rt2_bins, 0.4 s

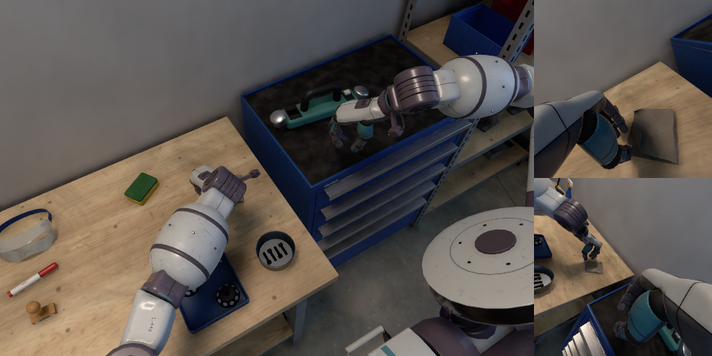R 620 -63 219, 1 0 -100, 87 50 1, 20, tips 22 38 153, 30 78 154, 6 78 154. L 776 301 36, 8 2 -100, -97 -21 -8, 24, tips 21 -35 153, 30 -80 154, 6 -80 154. Camera 121 438 1032, 51 -26 -82, -49 -87 -3

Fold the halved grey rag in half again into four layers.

0 128 128 128 128 128 128 213 128 128 128 128 128 128 128 128 128 128 128 116 128 128 128 203 128 128 128 128 128 128 128 128 128
